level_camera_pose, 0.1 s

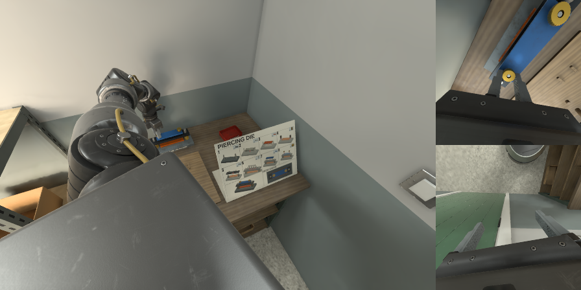R 574 363 -60, 0 100 0, -62 0 78, 110. L -339 681 695, 0 100 0, 72 0 -69, 25. Base. Head 52 48. Camera 802, 0 74 67, 100 0 0
R644591235500600500438500578110 L415670424500600500572500431025 B500500500 E500500

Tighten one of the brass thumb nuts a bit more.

L416670424501600499539499408012
